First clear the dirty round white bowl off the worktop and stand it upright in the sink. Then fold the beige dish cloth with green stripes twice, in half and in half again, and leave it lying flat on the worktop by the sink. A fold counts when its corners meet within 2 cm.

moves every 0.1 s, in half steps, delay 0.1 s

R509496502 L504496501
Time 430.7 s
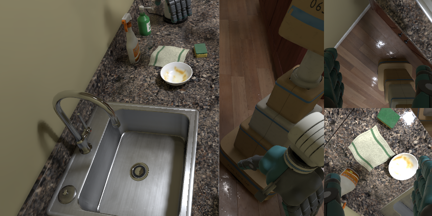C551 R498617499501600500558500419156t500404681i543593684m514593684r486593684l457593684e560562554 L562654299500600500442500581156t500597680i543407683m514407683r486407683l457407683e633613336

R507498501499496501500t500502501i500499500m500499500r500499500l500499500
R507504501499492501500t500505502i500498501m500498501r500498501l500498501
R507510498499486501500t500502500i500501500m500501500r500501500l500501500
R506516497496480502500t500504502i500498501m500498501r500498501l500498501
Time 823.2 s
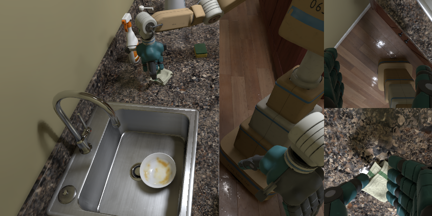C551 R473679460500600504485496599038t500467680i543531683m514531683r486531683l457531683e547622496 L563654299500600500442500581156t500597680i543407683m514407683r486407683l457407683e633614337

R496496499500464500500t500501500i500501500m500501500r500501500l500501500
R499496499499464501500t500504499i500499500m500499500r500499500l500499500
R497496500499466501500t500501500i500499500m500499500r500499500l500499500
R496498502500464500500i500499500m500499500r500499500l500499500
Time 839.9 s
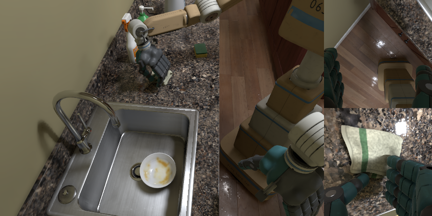C551 R477685454520598492591478464035t500468681i543529683m514529683r486529683l457529683e543615488 L563654299500600500442500581156t500597680i543407683m514407683r486407683l457407683e633614337

R504502498
R504502498
R506494500
hold
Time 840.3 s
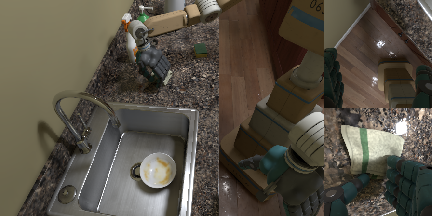C551 R477686454520598492591479464034t500468680i543529683m514529683r486529683l457529683e542615487 L563654299500600500442500581156t500597680i543407683m514407683r486407683l457407683e633614337

R507496501
hold
hold
hold
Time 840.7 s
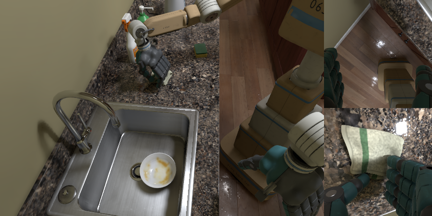C551 R477686454520598492591479464034t500468680i543529683m514529683r486529683l457529683e543615488 L563654300500600500442500581156t500597680i543407683m514407683r486407683l457407683e633614337

R506496500
hold
Rt500499499
R506498500
Rt500497499i500502500m500502500r500502500l500502500
R504496501500500503500t500496500i500503500m500503500r500503500l500503500
R501496501502500504500t500495500
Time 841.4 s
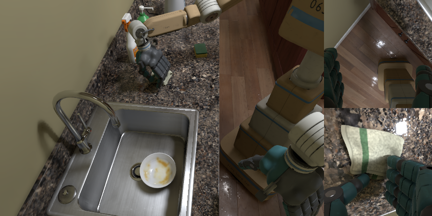C551 R477686454520598492591478464035t500468680i543529683m514529683r486529683l457529683e543615487 L563654299500600500442500581156t500597680i543407683m514407683r486407683l457407683e633614337

R500498503503500506500t500492501i500505500m500505500r500505500l500505500
R500498503t500493501i500502500m500502500r500502500l500502500
R500498503502500504500t500489501i500506500m500506500r500506500l500506500
R499496501500502506500t500489501i500504500r500504500l500504500
